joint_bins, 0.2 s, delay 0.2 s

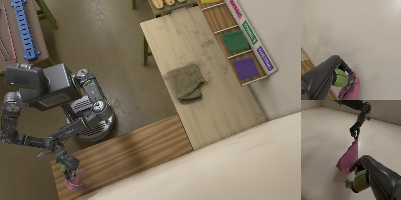R joints 26 40 -74 97 75 59 -38, 486 -79 153, 89 43 -17, 17 6 98, 15, tips 15 26 124, 15 68 125, 6 43 75, -10 41 66, -21 39 60. L joints 119 13 -100 99 47 -93 160, 584 -8 483, 77 -37 -52, -52 -84 -17, 0, tips 13 -37 125, 17 -51 126, 6 -45 63, -10 -43 56, -22 -42 51. Torso joints 473. Base. Camera 626 378 1624, -25 13 -96, 36 93 4

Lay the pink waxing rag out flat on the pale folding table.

131 124 126 120 125 132 132 40 128 128 128 128 128 128 128 128 128 128 128 128 128 128 128 128 128 128 128 128 128 128 0 128 128 128 128 128 128 128 128 128 128 128 128 128 128 128 128 128 128 128
